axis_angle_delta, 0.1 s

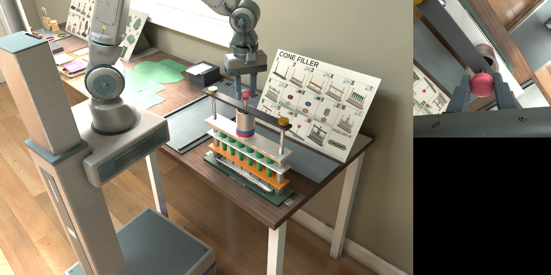R 282 -359 318, 0 0 -100, -78 62 0, 30. Base. Camera -469 -913 832, 59 57 -58, 66 -75 -7

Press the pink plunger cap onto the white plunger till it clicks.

position: 0.0 0.0 0.0; gripper: 0.0
base: 0.0 0.0 0.0
